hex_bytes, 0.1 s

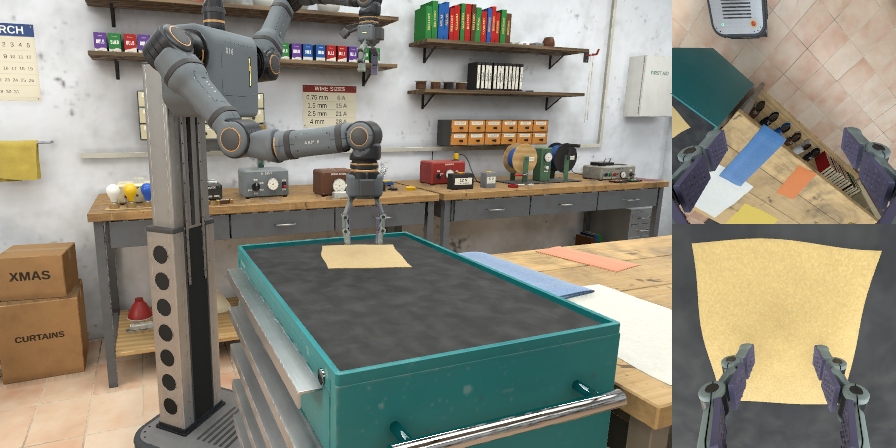R 63 263 1135, 0 100 0, 100 0 10, 60. L 104 -148 1711, 0 100 0, 41 0 91, 106. Camera 1268, 0 20 98, 100 0 0

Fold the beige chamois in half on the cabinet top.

8037FE8138008008006FF7FE804802800800800000
